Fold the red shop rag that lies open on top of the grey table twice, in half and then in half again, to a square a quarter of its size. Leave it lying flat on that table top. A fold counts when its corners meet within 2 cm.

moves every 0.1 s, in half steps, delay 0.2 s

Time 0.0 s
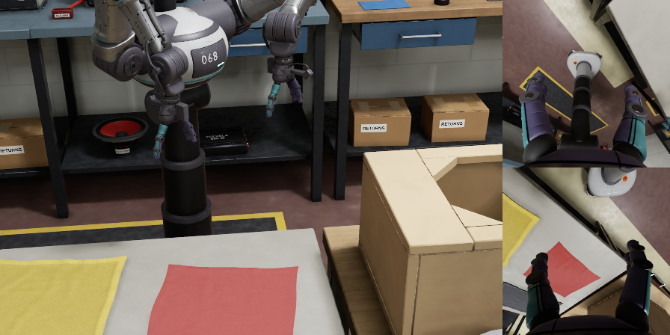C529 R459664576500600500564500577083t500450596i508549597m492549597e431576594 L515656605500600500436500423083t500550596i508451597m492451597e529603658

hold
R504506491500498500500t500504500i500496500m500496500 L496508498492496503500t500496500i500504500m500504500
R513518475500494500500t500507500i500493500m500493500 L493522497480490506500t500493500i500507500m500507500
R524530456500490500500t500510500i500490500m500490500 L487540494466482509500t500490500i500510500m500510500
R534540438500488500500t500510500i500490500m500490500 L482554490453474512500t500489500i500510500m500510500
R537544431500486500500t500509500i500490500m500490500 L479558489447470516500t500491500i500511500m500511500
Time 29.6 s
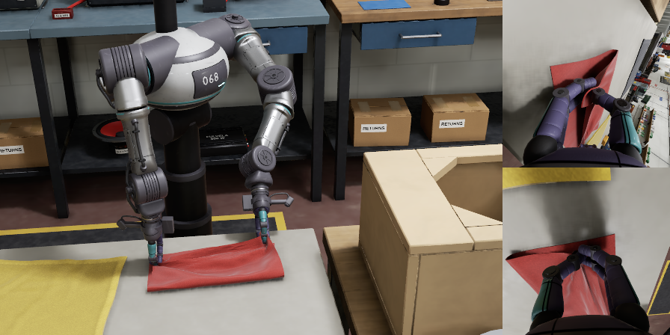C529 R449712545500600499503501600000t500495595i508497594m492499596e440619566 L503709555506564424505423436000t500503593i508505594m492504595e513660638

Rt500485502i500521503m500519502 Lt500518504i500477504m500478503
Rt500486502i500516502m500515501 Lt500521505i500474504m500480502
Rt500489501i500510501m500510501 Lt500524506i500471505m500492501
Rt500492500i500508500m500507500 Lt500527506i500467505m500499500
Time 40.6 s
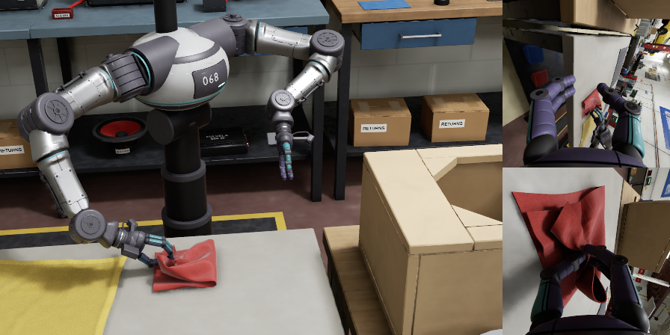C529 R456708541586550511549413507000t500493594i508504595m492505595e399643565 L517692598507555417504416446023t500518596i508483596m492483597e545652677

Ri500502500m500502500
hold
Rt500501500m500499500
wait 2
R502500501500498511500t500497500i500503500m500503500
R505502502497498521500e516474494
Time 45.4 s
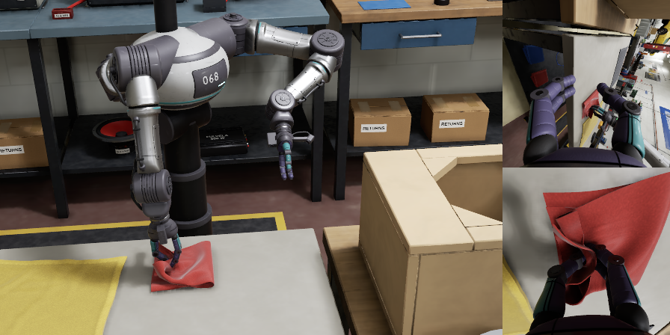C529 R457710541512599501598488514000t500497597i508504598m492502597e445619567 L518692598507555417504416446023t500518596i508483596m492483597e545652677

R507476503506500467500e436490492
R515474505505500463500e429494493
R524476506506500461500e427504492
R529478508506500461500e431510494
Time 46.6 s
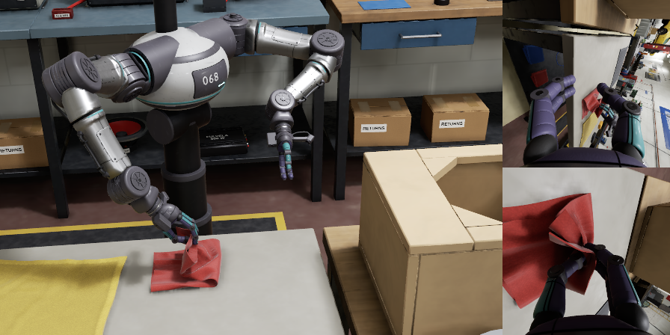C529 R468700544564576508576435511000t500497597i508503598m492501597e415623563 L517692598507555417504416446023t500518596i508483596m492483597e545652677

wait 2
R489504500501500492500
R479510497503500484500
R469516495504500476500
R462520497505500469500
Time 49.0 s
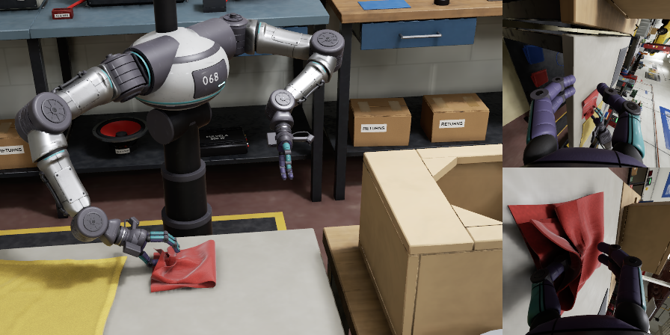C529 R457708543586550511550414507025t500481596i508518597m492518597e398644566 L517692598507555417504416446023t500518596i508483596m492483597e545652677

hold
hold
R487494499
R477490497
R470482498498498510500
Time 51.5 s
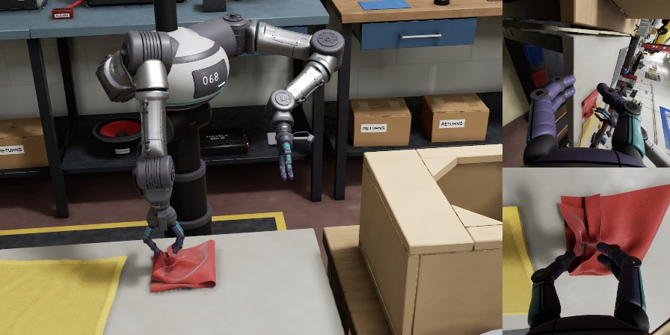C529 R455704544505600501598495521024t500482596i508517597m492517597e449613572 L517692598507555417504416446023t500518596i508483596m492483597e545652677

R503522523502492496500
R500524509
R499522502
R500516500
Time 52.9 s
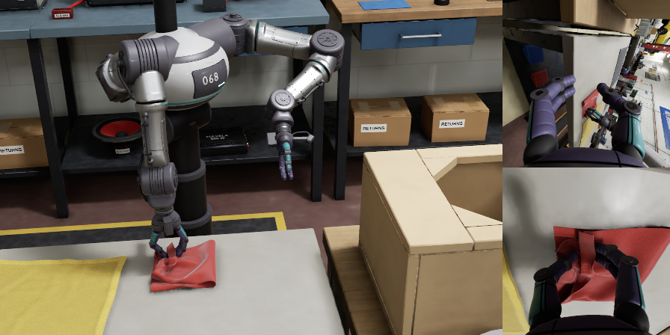C529 R456711549504600502596496527017t500486596i508513597m492514597e450617570 L517692598507555417504416446023t500518596i508483596m492483597e545652677

R496498498t500516490i500486493m500486493
Rt500506498i500493498m500494498
Rt500502501i500497500m500497500
Rt500499502i500499501m500499501
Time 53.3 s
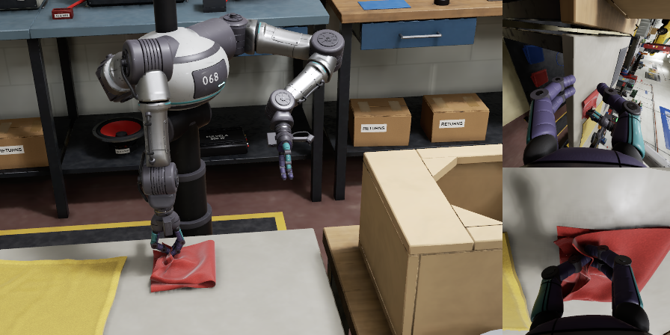C529 R455711549503600501596497527000t500499590i508504593m492504593e450617570 L517692598507555417504416446023t500518596i508483596m492483597e545652677

Rt500498502m500500501
Rt500497502i500499501
Rt500497502i500500501m500500501
hold
Rt500498501
Rt500499501
R500500500502500496500t500499501m500501500
R498498499502500490500t500499501i500501500
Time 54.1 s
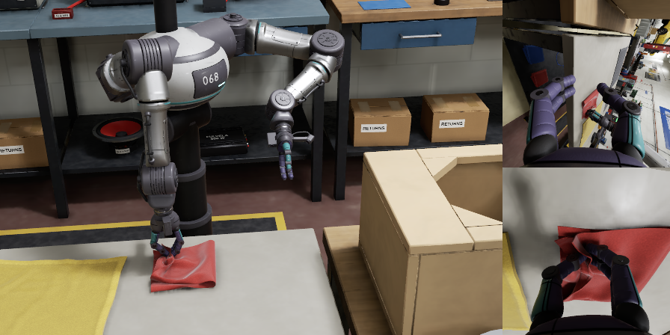C529 R455711549503600501596497527000t500495594i508505596m492505596e450617570 L517692598507555417504416446023t500518596i508483596m492483597e545652677

R496496500504500480500
R496494500508500473500
R496492500510500467500
R496492500511500465500
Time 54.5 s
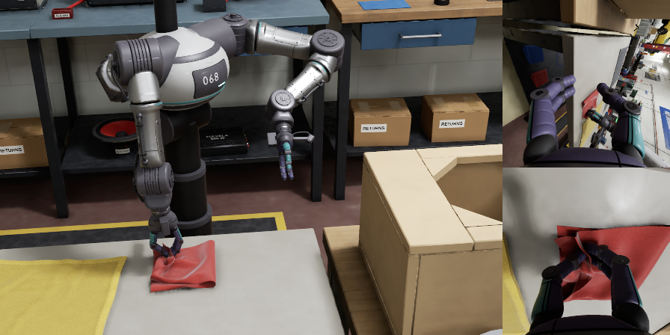C529 R455711549510599503596490527000t500494595i508505596m492506596e444616568 L518692598507555417504416446023t500518596i508483596m492483597e545652677

R496494500509500465500
R496496498509500465500
R496496498511500465500
R496496500511500465500e437534499
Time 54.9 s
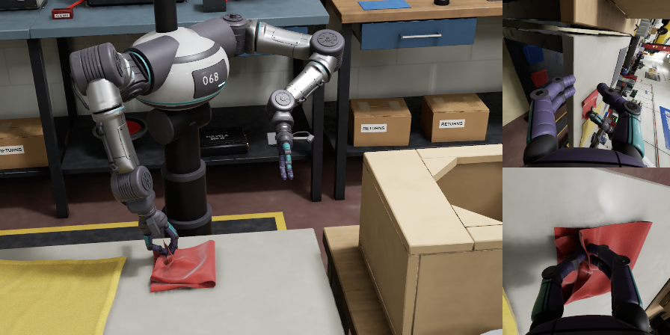C529 R455709549534594510590465525001t500494596i508506596m492506596e425619564 L517692598507555417504416446023t500518596i508483596m492483597e545652677

R496498500509500465500
R496498500509500465500
R494498499511500465500
R495498498511500465500
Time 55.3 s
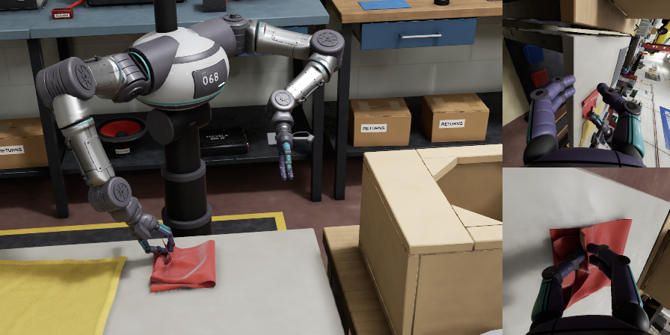C529 R454708549560579517576438521001t500494596i508506596m492506596e407628564 L517692598507555417504416446023t500518596i508483596m492483597e545652677

R496498498509500469500
R497500501507500475500
R497500501504500482500
R498500499502500490500
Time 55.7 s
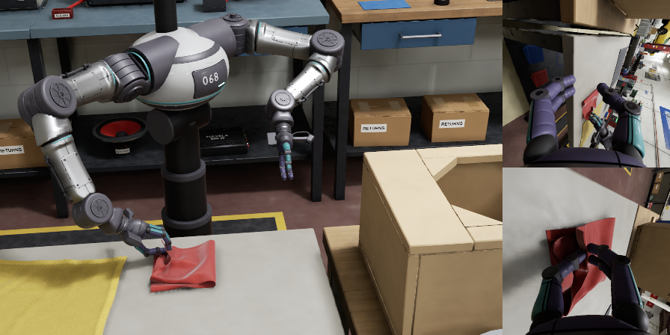C529 R453708549576561522559421516001t500494596i508506596m492506596e400638566 L517692598507555417504416446023t500518596i508483596m492483597e545652677

hold
hold
hold
R497500501
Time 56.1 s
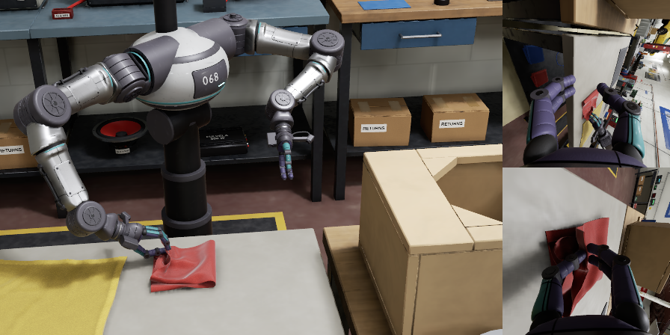C529 R453708549580556523553417515001t500494596i508506596m492506596e398640566 L517692598507555417504416446023t500518596i508483596m492483597e545652677

R494500499
R490500498
R487502499
R487502499
R490502498t500497501i500503501m500502501
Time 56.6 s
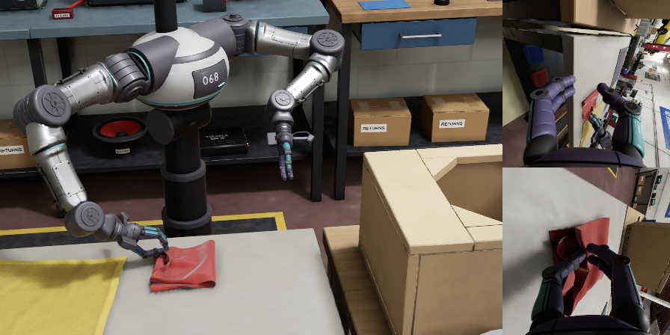C529 R452708549580556523553417515001t500494596i508506596m492506596e398640566 L517692598507555417504416446023t500518596i508483596m492483597e545652677

Rt500494501i500506501m500506501
Rt500494500
Ri500504500m500504500
hold
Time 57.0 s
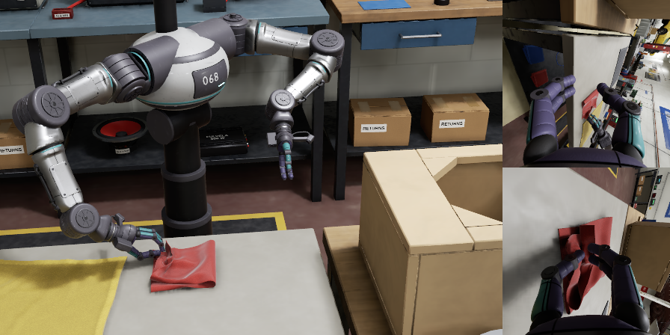C529 R450708548580556523553417515005t500491596i508508597m492508597e398640566 L517692598507555417504416446023t500518596i508483596m492483597e545652677

Rt500500501i500500499m500500499
R500496500498500504500t500497500i500503500m500503500
R500490500497500512500t500495500i500505500m500505500
R503486499495500522500
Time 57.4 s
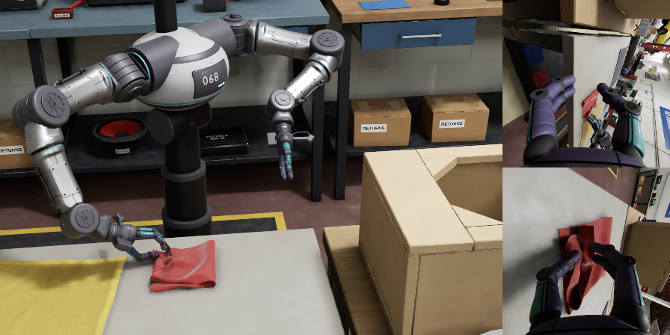C529 R450708548580556522554417515013t500488596i508511596m492511596e398640566 L517692598507555417504416446023t500518596i508483596m492483597e545652677

R503482497492500529500
R504482495490502533500
R507486494492504534500
R510492491492506534500
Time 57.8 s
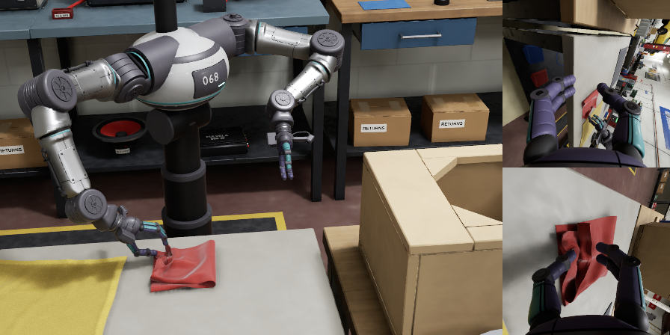C529 R450706548569570519567428519022t500483596i508516597m492516597e402631565 L517692598507555417504416446023t500518596i508483596m492483597e545652677

R513494490493508532500
R514496493494508533500
R514498493494508534500
R515498491492508534500
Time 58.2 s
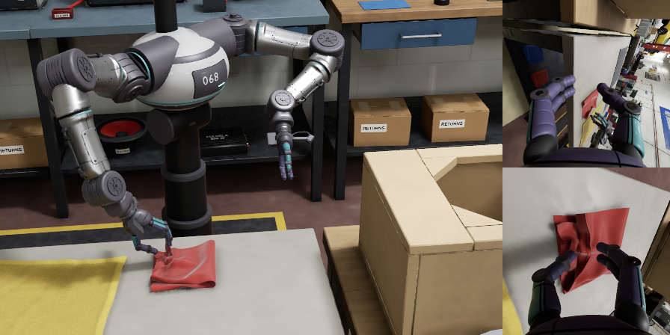C529 R452704546551585512583447518023t500483596i508516597m492516597e413621565 L517692598507555417504416446023t500518596i508483596m492483597e545652677

R515500491493508532500
R515504491494506533500
R512508492494506534500
R511516494493504530500
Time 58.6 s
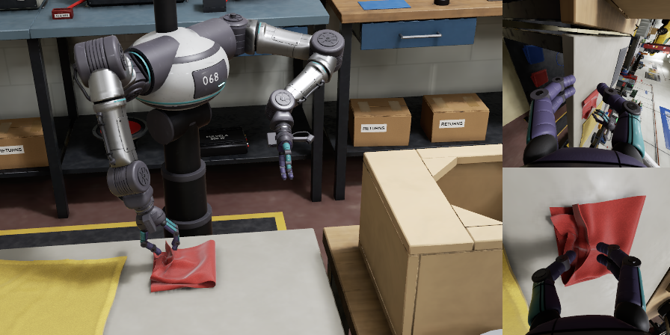C529 R455704544529595505594470515023t500483596i508516597m492516597e429615566 L517692598507555417504416446023t500518596i508483596m492483597e545652677

R508522497496502524500
R503524499498502519500
R500520500498500514500
R500512500499500508500
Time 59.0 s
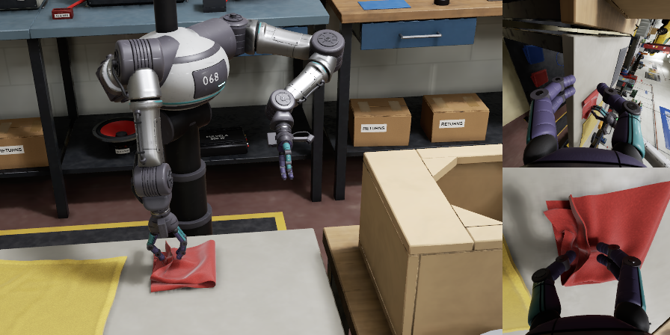C529 R457709543507600501599493513023t500483596i508516597m492516597e449618569 L517692598507555417504416446023t500518596i508483596m492483597e545652677

hold
R500500500
hold
hold
R498500499t500504500i500496500m500496500
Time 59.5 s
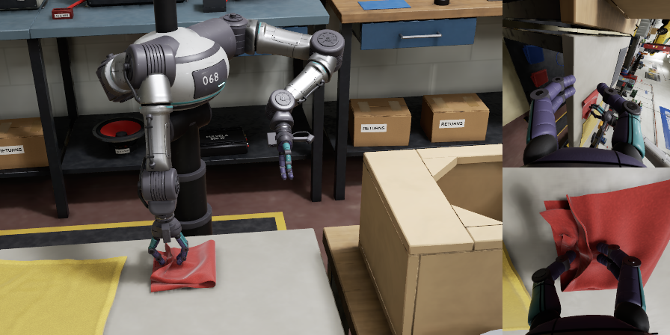C529 R457711543504600501599496513023t500483596i508516597m492516597e451619569 L517692598507555417504416446023t500518596i508483596m492483597e545652677

R496500500t500505500i500495500m500495500
R494498499t500505500i500495500m500495500
R492498499t500505500i500495500m500495500
R492498499t500505500i500495500m500495500
R494498499t500505500i500495500m500495500
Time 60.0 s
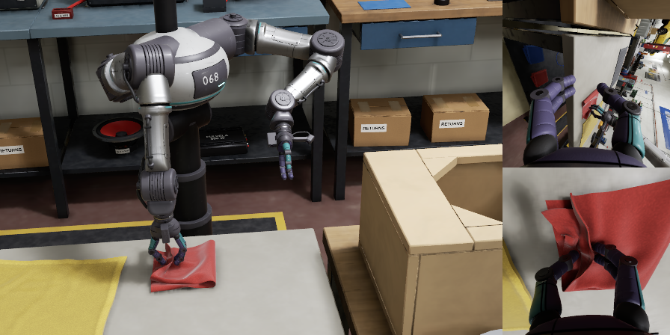C529 R456711542504600501599496513015t500487596i508512597m492512597e451619569 L517692598507555417504416446023t500518596i508483596m492483597e545652677

R494498499t500505500i500495500m500495500
R494498499t500505500i500495500m500495500
R496498500t500505500i500495500m500495500
Rt500505500i500494500m500495500
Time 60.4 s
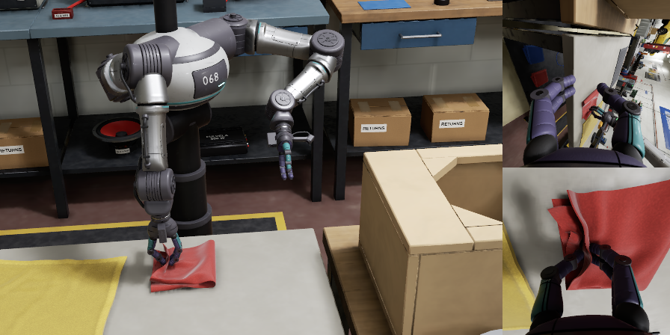C529 R455710542504600501599496513004t500493596i508507597m492507597e450619569 L517692598507555417504416446023t500518596i508483596m492483597e545652677

Rt500506500i500494500m500494500
Rt500507499i500493499m500493499
Rt500512494i500490495m500490495
Rt500525482i500478487m500479487
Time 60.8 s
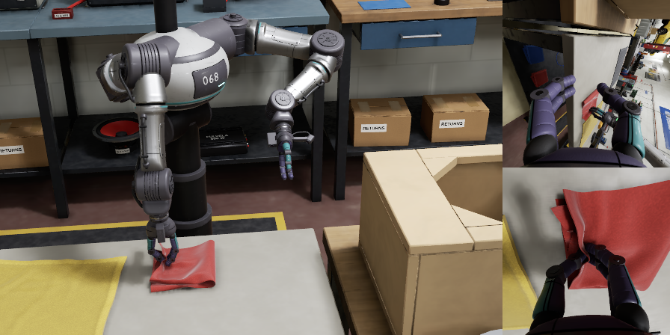C529 R454710542504600501599496513000t500495598i508504598m492504598e449619569 L517692598507555417504416446023t500518596i508483596m492483597e545652677

Rt500533468i500470477m500471478
Rt500532466i500470476m500472477
Rt500532467
hold
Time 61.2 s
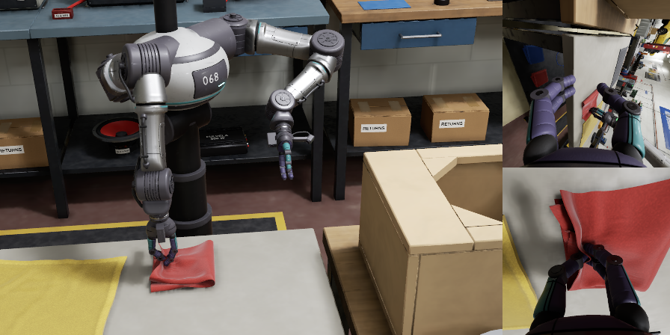C529 R454710542504600501599496513000t500498597i508502598m492501597e449619569 L517692598507555417504416446023t500518596i508483596m492483597e545652677

Rm500473478
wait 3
R500498500500500491500
R498496499501500483500
R494496499505500474500
R494496499506500467500
R496496498505500463500
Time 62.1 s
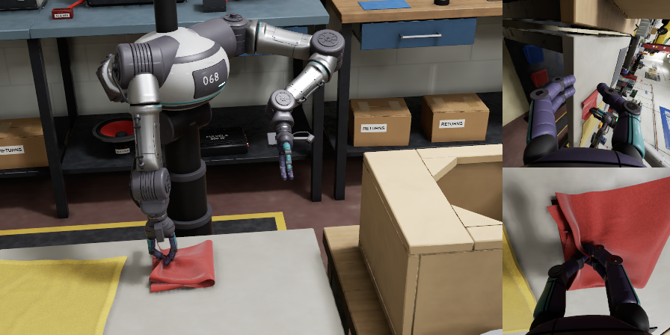C529 R454710542510600501599490513000t500498597i508502598m492501597e445618567 L518692598507555417504416446023t500518596i508483596m492483597e545652677

R496494498503500462500
R496496498503500462500
R494498499505500463500e425530496
R495498498505500463500
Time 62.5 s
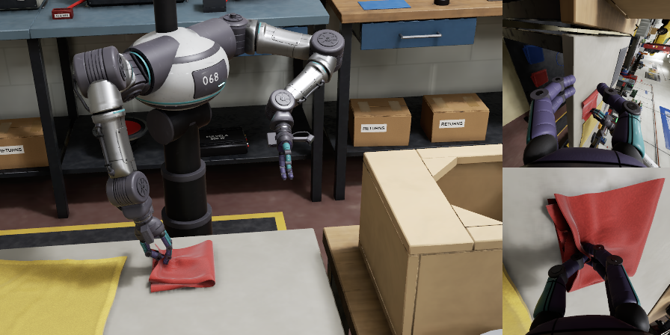C529 R454709542538592505592462513000t500498597i508502598m492501597e422621563 L517692598507555417504416446023t500518596i508483596m492483597e545652677

R495498498505500463500
R495498498505500463500
R494498499505500463500
R495500498505500463500
